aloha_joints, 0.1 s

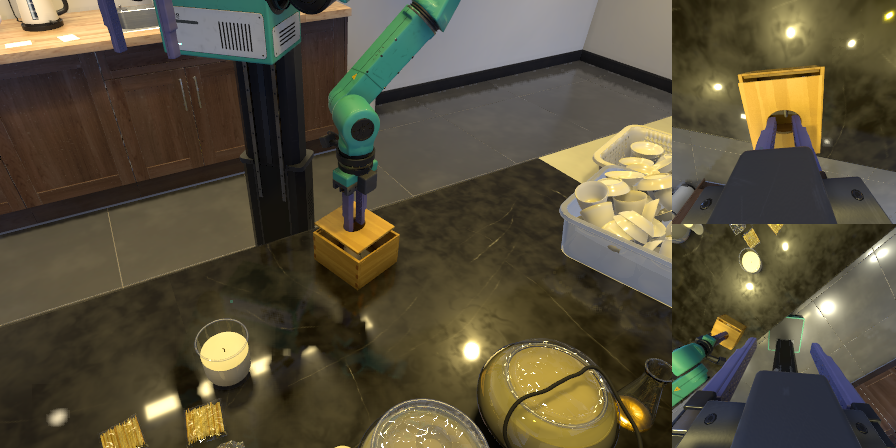R joints 124 9 -98 71 -58 99 -118, 387 54 467, 0 0 -100, 0 -100 0, 80. L joints -1 107 -53 140 59 -46 116, 239 332 103, -7 -1 -100, 88 -47 -6, 22. Torso joints 941. Camera 951 527 673, -75 -25 -62, -31 95 0
[-0.020, 1.861, -0.928, 2.442, 1.023, -0.795, 2.030, 0.28, 2.159, 0.157, -1.716, 1.231, -1.007, 1.722, -2.068, 1.00, 0.941]

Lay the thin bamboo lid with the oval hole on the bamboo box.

[-0.022, 1.858, -0.928, 2.437, 1.023, -0.794, 2.027, 0.35, 2.159, 0.157, -1.716, 1.230, -1.007, 1.721, -2.068, 1.00, 0.941]
